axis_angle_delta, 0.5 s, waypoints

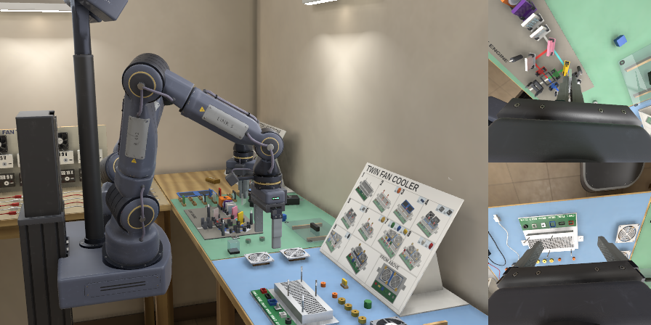R 360 -369 161, 0 0 -100, 0 100 0, 110. L 475 169 108, 0 0 -100, 79 -61 0, 4. Base. Camera -68 -1518 605, 30 93 -21, 95 -31 0

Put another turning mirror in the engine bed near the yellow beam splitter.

right position: 0.0 0.0 0.0
left position: -1.1 -7.2 -3.9; rotation: -0.01 0.01 -1.00 7.7; gripper: 0.0
base: 0.0 0.0 0.0
